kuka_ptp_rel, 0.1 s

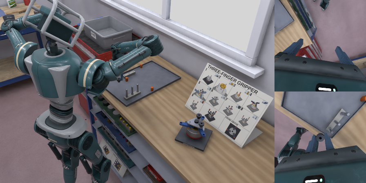R joints -56 138 54 128 -76 66 52, 347 -159 152, 0 2 -100, 40 -92 -1, 27. L joints 118 64 -88 124 -65 104 -91, 331 249 297, 0 0 -100, -42 91 0, 110. Torso joints 474. Base. Camera -762 -862 1023, 71 37 -60, 45 -89 -1

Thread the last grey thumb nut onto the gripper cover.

R: PTP_REL {A1 2.68, A2 -4.46, A3 -2.50, A4 1.75, A5 -0.40, A6 1.12, A7 -4.34}
R: GRIP(16.8)
